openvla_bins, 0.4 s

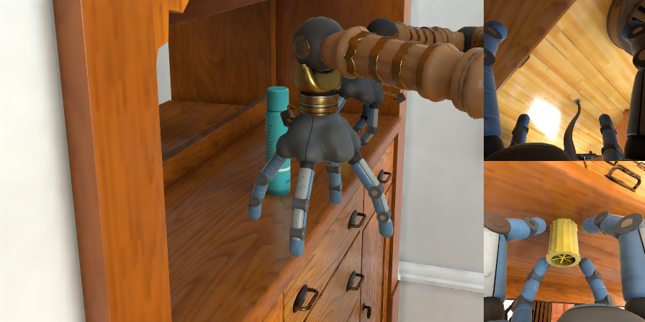R 263 -67 1875, -32 90 29, -67 0 -74, 79, tips 0 -50 179, 49 0 179, 0 49 179, -49 0 179. L 123 93 1149, 3 95 31, 38 -29 88, 195, tips 0 110 179, 110 0 179, 0 -110 179, -110 0 179. Camera 563, -2 -95 -31

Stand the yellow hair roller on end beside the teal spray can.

128 128 128 128 128 128 72 128 139 128 117 128 128 128 117 128 139 128 128 128 128 128 128 128 128 255 128 128 128 128 128 128 128 128 128 128 128 128
